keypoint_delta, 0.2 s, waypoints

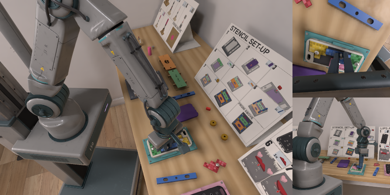R 8 597 313, 1 100 7, -79 6 -60, 11. Camera 644, -8 73 68, 99 11 0

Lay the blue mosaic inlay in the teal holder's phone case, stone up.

R500503500493500493509499506
